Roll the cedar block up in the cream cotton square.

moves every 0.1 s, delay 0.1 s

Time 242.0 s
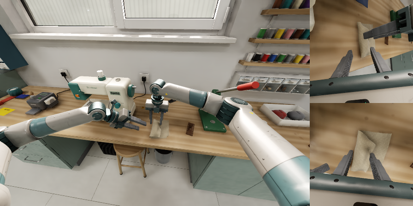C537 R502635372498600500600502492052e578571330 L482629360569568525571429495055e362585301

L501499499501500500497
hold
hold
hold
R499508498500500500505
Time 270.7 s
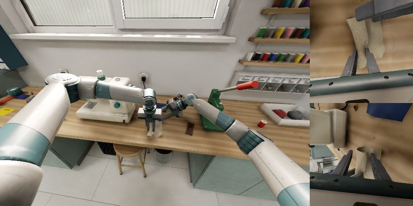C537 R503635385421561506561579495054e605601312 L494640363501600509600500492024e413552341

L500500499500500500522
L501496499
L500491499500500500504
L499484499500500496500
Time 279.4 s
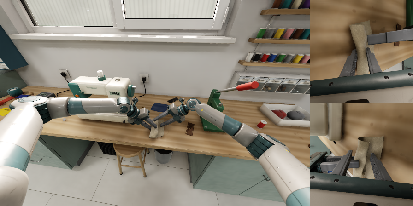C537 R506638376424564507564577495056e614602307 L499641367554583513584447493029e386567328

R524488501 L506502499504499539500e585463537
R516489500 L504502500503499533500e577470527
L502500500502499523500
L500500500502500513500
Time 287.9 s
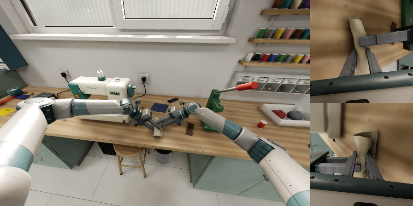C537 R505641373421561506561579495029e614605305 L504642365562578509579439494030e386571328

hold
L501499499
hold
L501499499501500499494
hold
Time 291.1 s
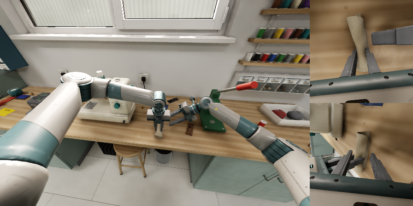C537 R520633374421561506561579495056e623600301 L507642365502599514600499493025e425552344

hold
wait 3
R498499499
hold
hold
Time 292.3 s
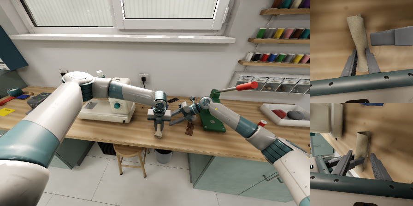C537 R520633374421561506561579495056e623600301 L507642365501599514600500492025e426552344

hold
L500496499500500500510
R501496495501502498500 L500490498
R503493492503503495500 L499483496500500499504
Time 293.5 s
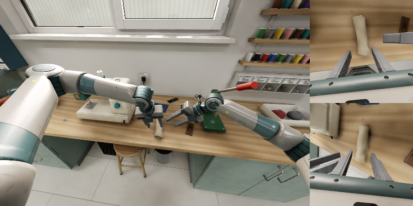C537 R525622361437575522575565494056e634589297 L501622355520594528598481492065e406542338

L498497497501500499497
hold
L500500499
hold
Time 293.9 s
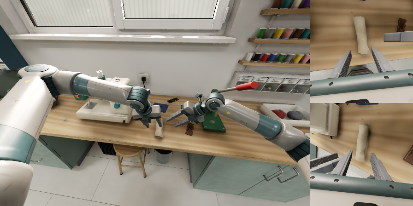C537 R525622361438575523576565494056e634588297 L500621354523593530597479492062e401542336

hold
hold
hold
L499500500
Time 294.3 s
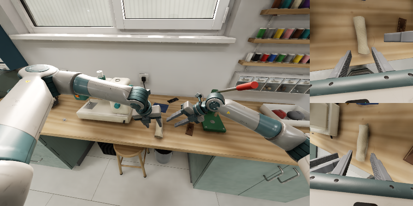C537 R525621361438575522576565494056e635588297 L500621354522593530597479492062e402542336

hold
hold
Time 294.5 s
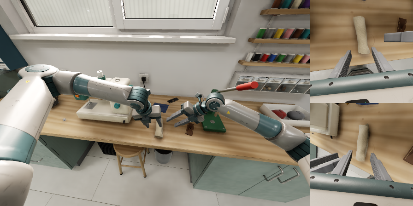C537 R525621361438575522576565494056e634588297 L500621354522593530597479492062e402542336

L499499499
hold
hold
hold
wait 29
done
